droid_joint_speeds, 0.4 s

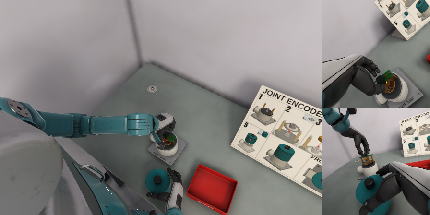R joints 1 30 -52 109 27 -20 57, 286 28 73, -14 82 -56, 98 17 0, 96, tips 15 -13 123, 21 105 124, 5 106 126. L joints 21 24 -43 120 -2 -98 60, 416 153 135, 0 0 -100, -96 -28 0, 33, tips 15 -23 124, 24 -71 125, 6 -71 125. Torso joints 450. Base. Camera 189 -201 893, 31 50 -81, 79 -61 -7

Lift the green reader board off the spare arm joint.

[-0.08, -0.06, 0.19, 0.47, -0.23, -0.60, 0.10, 0.00, 0.000, 0.000, 0.000, 0.000, 0.000, 0.000, 0.000, 0.000, 0.000, 0.00, 0.00, 0.00, 0.00, 0.00, 0.00, 0.00, 0.65, 0.000, 0.000, 0.000, 0.000, 0.000, 0.000, 0.000, 0.000, 0.000, 0.000, 0.000, 0.000, 0.000]
